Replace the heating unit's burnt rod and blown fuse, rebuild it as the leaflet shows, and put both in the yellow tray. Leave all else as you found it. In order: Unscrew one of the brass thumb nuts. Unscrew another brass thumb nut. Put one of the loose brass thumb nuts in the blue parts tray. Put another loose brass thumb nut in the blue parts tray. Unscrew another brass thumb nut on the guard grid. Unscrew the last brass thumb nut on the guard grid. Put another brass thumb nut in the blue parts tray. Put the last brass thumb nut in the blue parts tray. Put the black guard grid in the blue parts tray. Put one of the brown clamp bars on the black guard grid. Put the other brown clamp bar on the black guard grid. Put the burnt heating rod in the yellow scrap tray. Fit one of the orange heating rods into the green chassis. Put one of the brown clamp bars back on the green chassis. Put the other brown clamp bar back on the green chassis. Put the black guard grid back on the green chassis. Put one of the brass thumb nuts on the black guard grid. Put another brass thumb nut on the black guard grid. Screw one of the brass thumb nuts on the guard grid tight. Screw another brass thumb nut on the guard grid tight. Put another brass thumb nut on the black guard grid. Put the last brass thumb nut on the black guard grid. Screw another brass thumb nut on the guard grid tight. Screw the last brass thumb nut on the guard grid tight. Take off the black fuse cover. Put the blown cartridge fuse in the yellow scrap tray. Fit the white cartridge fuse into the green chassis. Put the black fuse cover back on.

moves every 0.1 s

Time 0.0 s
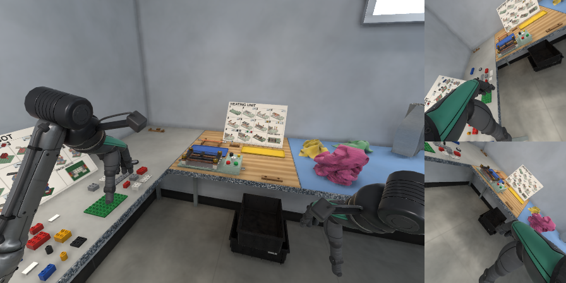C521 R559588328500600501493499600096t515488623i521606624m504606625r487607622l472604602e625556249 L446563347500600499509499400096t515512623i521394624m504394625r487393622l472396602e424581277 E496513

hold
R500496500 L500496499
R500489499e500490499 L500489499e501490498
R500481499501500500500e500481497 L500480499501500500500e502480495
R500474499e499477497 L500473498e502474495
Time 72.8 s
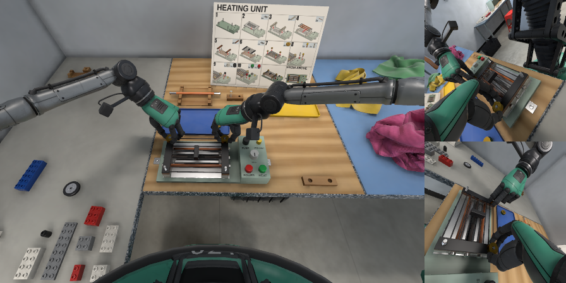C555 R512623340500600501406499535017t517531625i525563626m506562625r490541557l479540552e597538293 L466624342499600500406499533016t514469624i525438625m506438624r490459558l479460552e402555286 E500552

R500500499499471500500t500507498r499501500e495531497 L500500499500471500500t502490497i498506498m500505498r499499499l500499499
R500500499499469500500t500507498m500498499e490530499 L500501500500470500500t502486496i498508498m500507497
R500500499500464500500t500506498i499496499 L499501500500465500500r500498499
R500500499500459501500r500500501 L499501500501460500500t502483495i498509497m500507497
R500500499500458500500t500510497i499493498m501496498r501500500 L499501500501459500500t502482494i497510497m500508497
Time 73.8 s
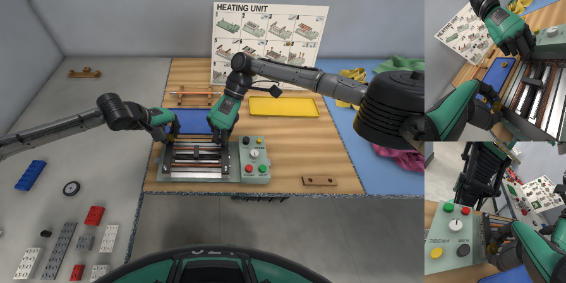C555 R511623341498600499444498417017t517530624i524562625m505561625r490543557l478542552e567552302 L466624341500600498444498417017t514469624i524437625m505437625r490457556l478459551e389561268 E500552

R501501500501448499500t502519494i498491497m501494497 L500501500501447501500
R501500500501445499500t501518494i498492497 L500501501500445501500
R501501500501444498500t500517495m501495498e463492500 L499501501500444501500
R501501500501453498500t500516496i499493498m500496499 L499501500500453502500
R501500501501474499500t500518495i499492498m500495499 L500501500500474502500
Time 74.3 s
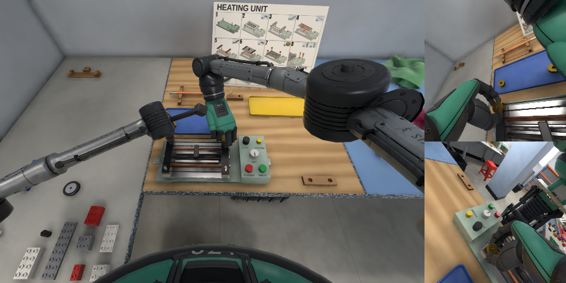C555 R510623342500600499544499410018t518529624i524562625m506561625r490543556l478542551e547549303 L467624341502600499545499411017t515470624i524437625m506438624r490457556l478459551e405576272 E500552

Rm500495498
Rt500516495 L499501500
Rt499514496i498493498m500496498
Rt499508498i499496499m500498499 Lt501489497i499506498m500505498
R501500500501501499500t500502500i500499500m500499500 L499501500500501501500t500498500i500501500m500501500
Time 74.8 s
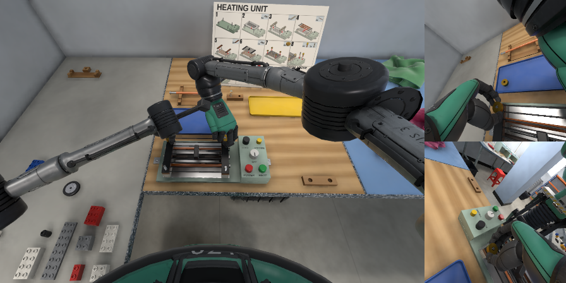C555 R510623342500600499550499413018t518529625i524563626m506561625r490543556l478542551e546548303 L467624341501600500551499414018t515470624i524437625m506438625r490457556l478459551e407578273 E500552

R501500500501503499500t500499500i500501500m500501500 L499501500500503501500t500501500i500499500m500499500
R501500501501504499500t500499500i500502500m500502500 L499501500499504501500t500501500i500498500m500498500
R501501501501512500500t500499500i500503500m500503500 L500501500499512500500t500501500i499498500m500497500
R501501501500532500500t500498500i500503500m500503500 L500500500500532500500t500502500i499498500m500497500
R501500501500549500500t499493499i500507499m500508500r500498502l500499502 L500500500500549500500t500507500i500492500m500492500r500501502l500501501e463473486
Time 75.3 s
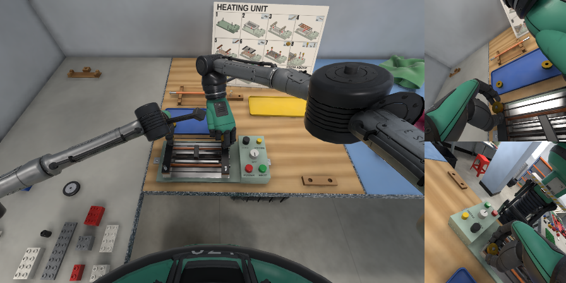C555 R511623342500600499517499402025t518525625i524566626m506565625r490543556l478542551e548550303 L467624341500600499519499402024t515473624i524434626m506434625r490457556l478459551e401575271 E500552

R501500500500555500500t498493499i500507499m500508500r500497504l501498503 L499499499500555500500t500509500m501492501r500503504l500501503
R501500500500553500500t498496499i499506500m501507500r500498507l501498505 L499500499500554500500t500508500m501494501r500502506l501503504
R501499500500549500500t498499500l501499503e550504494 L500499500500549499500t500504500i500498500r500501504l501501505e482472499
R501499501501545501500r500500504 L500499501500544499500t500501500
R501499501501543501500l500500502 L499499501500542499500t500499500r500500502l500500503
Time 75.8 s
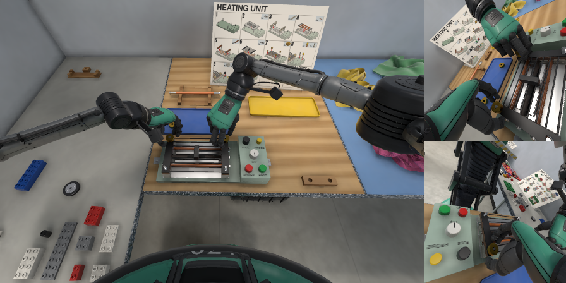C555 R512623341500600499432500427038t515520624i523573625m507573625r490540564l479539556e572553301 L466624341498600499433498426039t515481624i524427626m507427626r490460562l479461557e388560268 E500552

R500499500500542501500r500500502 L499499501500542499500t500498500r500500502
R500500499500542501500i500499500r500500502l500500503e540498485 L499499500500542499500r500500503l500500502
R501500500501544500500 L500500500500544499500
R501500500501546500500 L500499500500547499500r500500502
R500499500501544501500 L501498500499544499500
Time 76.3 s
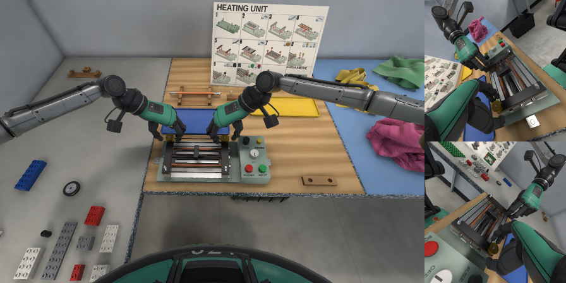C555 R512623341500600500400500500038t515520624i524572625m507573625r490540566l478539559e593552292 L466624341499600500400499499038t515480624i524427626m507427626r490460566l479461559e394559276 E500552

R500499500501540501500e522485490 L501499500499540500500
R500499499500537501500 L500499500500537500500
R499499498500535501500e511502491 L500499500500536500500
R498500498500535501500e508523485 L500500500500536500500
R500500500500537500500 L501500500500537501500
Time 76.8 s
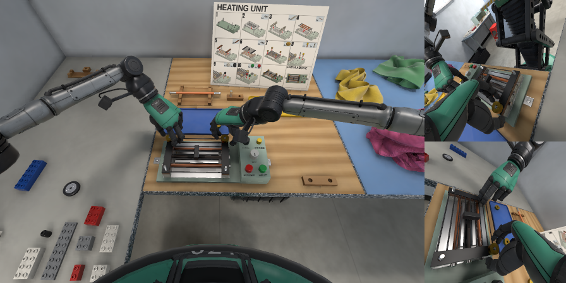C555 R512623339499600500419500558038t515520624i523572625m507573625r490540566l478539559e601552287 L466624342500600501418500558038t515480624i524427626m507427626r490460566l479461559e408560288 E500552

R501499501501542499500 L501500500500541501500e535489525
R500499500501548499500 L500500500500547501500
R499500500501553500500 L499499501500552501500
R499500501501555500500 L500500500500555502500
R499500500500555499500 L500499500501555502500e528489512
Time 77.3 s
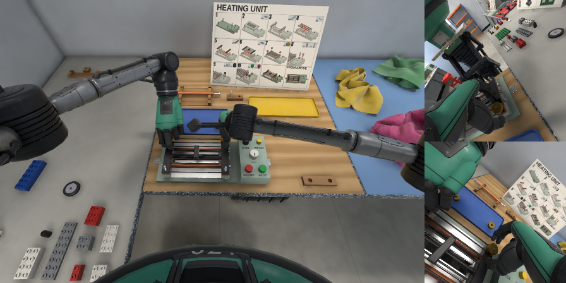C555 R510623340499600501506499600038t515520624i523572625m507573625r490540566l478539559e592565286 L467624341501600501505499600038t515480624i524427626m507427626r490460566l479461559e427556299 E500552

R500500499500556499500 L500499500501555501500e518483510
R500500499500544498500 L499499500500543501500
R499500498499521498500 L499500500500521502500
hold
hold
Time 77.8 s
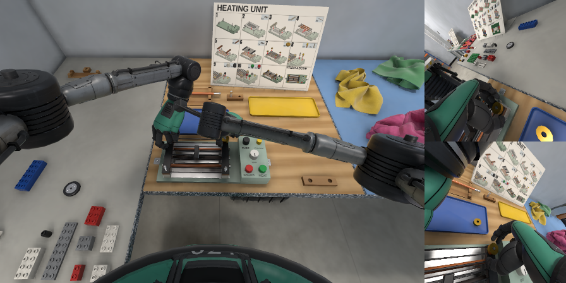C555 R510623340500600501553499585038t515520624i523572625m507573625r490540566l478539559e578573289 L467624341500600501552499586038t515480624i524427626m507427626r490460566l479461559e432551302 E500552

L500499500500500500500
R500500500500500500500
hold
Rt500505500i500495500m500495500 L500500500500499500500t500494500i500506500m500506500
R501499500500499500500t500511500i500490500m500490500 L500500500500498500500t500489500i500511500m500511500
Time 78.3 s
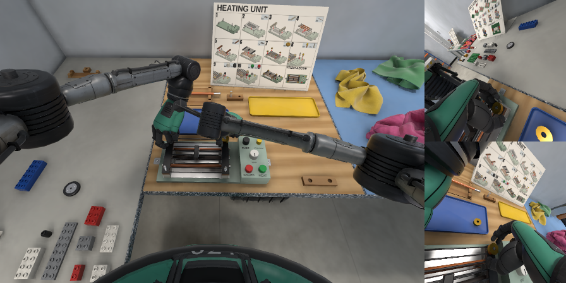C555 R510623340500600501553499585033t515523624i524570625m507571625r490540566l478539559e578573289 L467624342500600500551500586032t515477624i524430626m507430626r490460566l479461559e432551302 E500552

R501499500500498500500t500504500i500498500m500499500 L501500500500498500500t500493499i499504499m500504499r500500499e500497501
R500500500500497500500t501514496i499494498m499494498r500500498l501500499 L500500500500498500500t500499500i499502500m500502500r499500500
R500500500500497500500t500499500i500497500m500497500r500500501l501500501 L500499500500498500500t500497499i500503499m500502499r499500500
R500499500500498500500t500507498i500495499m500496499r500500499l501500500 L500499500500498500500t501485496i499509498m499509497r500500498l500500499
R501499501500486500500t502518495i499491498m500494498r500500498l500500498 L500500500500486500500t502474491i498514496m499514495r501500497l501500497
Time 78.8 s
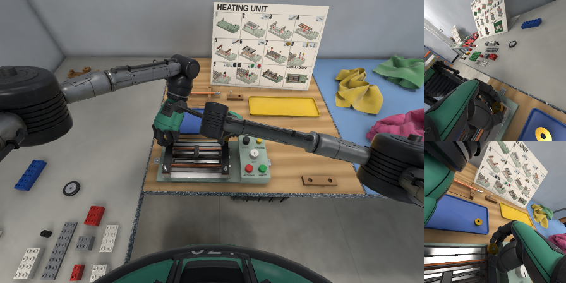C555 R510623340500600501549499587022t515528624i524564625m506564624r490540566l479539559e579572289 L467624342500600501548499588020t516471624i524437625m506436625r489460565l479461559e433550302 E500552

R500500500500464500500t503530488i498487495m499489495e532485495 L500500499500464500500t503471489i498514496m499515494
R501499500500450500500t503529489r500500497l500500497 L500500499500450500500r500500497l501499497
R501499500500445500500t503529489i498486496m500490496r500500497l501500498 L500500499500446500500t503471489r500500497
R500499500500444501500i498486495l501501498e535474491 L500500500500445500500t502472489l500500498e464506487
R500500500500444501500i498485495r500500497l500501498 L500500500500445500500t502474490i498511496m500513495r500500497l500500498
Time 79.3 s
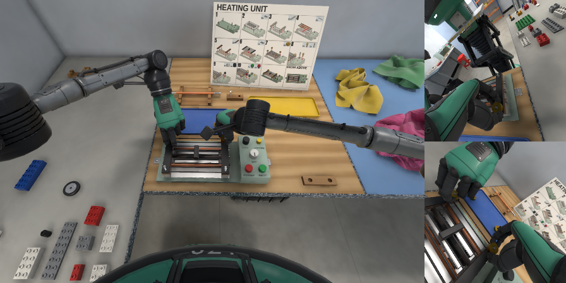C555 R511623340501600500456500590017t516531624i523564625m506563624r490540561l479540555e597561285 L466624342499600500455499589017t516470624i524439625m506437625r490460561l479460555e422554298 E500552

R500500500500449501500l500500498e515469504 L500500500500449499500t502477492i498509497m500511496l500500498
R500500500499457501500t501527489r500501497l500500498 L500500500501457499500t501480493i498508497m499510496r500499497l500499498
R500500500499463501500 L500500500501462499500t501483494i499507497m499509496l500499498
R500500500500464501500 L500500500500464499500t501486496i499506498m499508497e470498479
R500500501500464501500r499501498l500501498 L501500500500464500500t501485496i499507498r499499499l500499499
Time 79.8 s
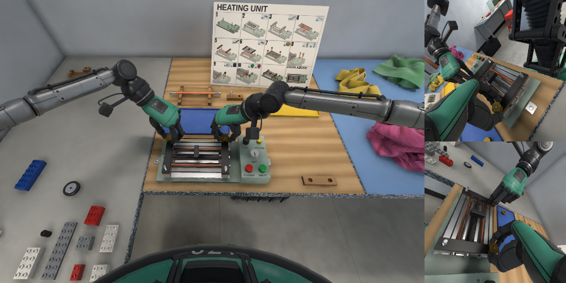C555 R512623340500600500406500533017t516531624i524564625m506563624r490541558l479540553e600550288 L466624341499600500405499531018t516470624i524438625m506436625r490459557l479459552e403556287 E500552

R500500501500463500500 L501500500500464500500t501480493i498509497m500511495l500499499
R500500500500461500500 L500500501501462500500t501477492i498510497r499499499
R499500500500458501500t502526489r500502499 L499501501501459500500m500512496r500499499
R499500500499457501500 L499501501500457500500t502476491i499511496m499513495r500498499
R499500500499458500500 L499501500500458500500
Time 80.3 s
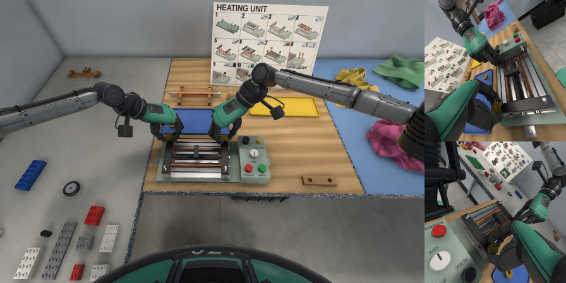C555 R512623341498600500409498459017t516531623i524564625m506563624r490543556l478541551e588555294 L466624341499600499410498457017t516470624i524439625m506437625r490457556l478458551e390553275 E500552

R499500500500460499500e462498517 L499501500500461500500t501477492e490501486
R499500499500461499500 L499501500500462500500i498510497e496515485
R500500499500457499500 L500501500500458500500e503530483
R500500499500453499500 L499501500500453500500t501480494i498509498m500511496e510536487
R500501499500450499500e447491509 L498501500500449501500t501481494i498508498
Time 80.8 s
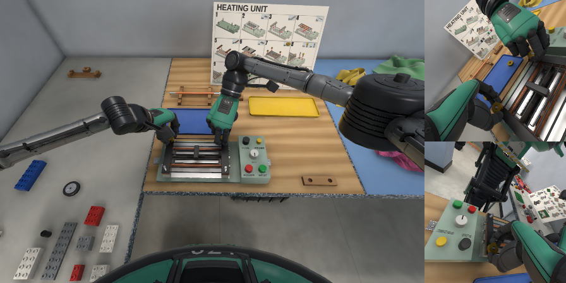C555 R511623342498600499467498406017t516531623i524563625m506563624r490543556l478541551e565553302 L467624341501600499467499406017t515470624i524439625m507436625r490457556l478458551e389562267 E500552

R500500499501447499500 L499501501500446501500t501483495i498507498m500510497
R500500499501445499500t502528489l500501500 L499501501500444501500t501485496i499507498m499509497
R500501499500445498500 L498501500500444501500t501487496i499505498m499507497
R501500499500460498500 L499501499500460502500t501490498i499503499m499506498
L499501499499483502500t500491498i499502499m500505498
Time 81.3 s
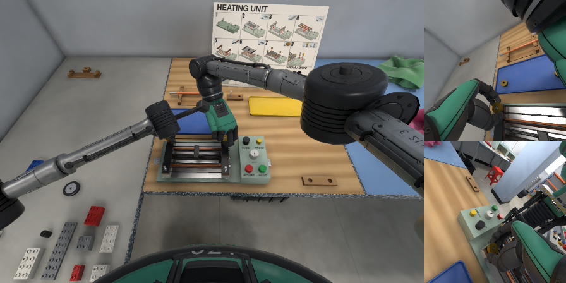C555 R510623342499600498549499413017t516531624i524563625m506562624r490543556l478542551e547550303 L467624341501600500550500414018t516471624i523439625m506437625r490457556l478458551e406578272 E500552

R501501499501496499500t502527489m500491497 Lt500489497i499504499
Lt500488497m500506498
Lt500487497
Rt501524491i498487496m500492497 Lt500488497
R501500500500501499500t500511497i499494498m500497499 Lt500495499i500502499m500503499
Rt500499500i500501500m500501500 L499501499500501500500t500501500i500499500m500499500
